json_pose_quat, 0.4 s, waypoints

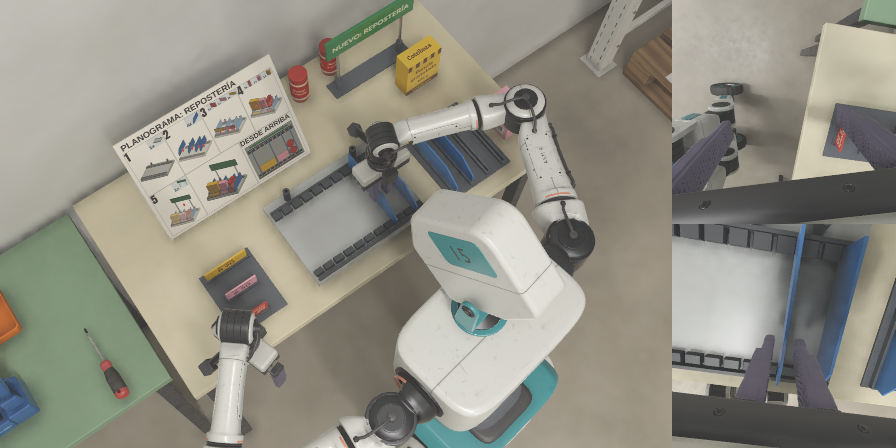R 476 -164 99, 0 0 -100, -14 -99 0, 24. L 350 331 198, 0 0 -100, 99 16 0, 128. Base. Camera -87 448 1852, 30 -25 -92, -69 -72 -3
{"right": {"position": [0.476, -0.164, 0.099], "rotation": [0.000, -0.997, 0.072, 0.000], "gripper": 0.024}, "left": {"position": [0.350, 0.331, 0.198], "rotation": [0.001, -0.649, -0.761, 0.000], "gripper": 0.128}, "base": [0.000, 0.000, 0.000]}

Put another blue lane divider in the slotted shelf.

{"right": {"position": [0.469, -0.197, 0.160], "gripper": 0.027}, "left": {"position": [0.349, 0.331, 0.198]}}
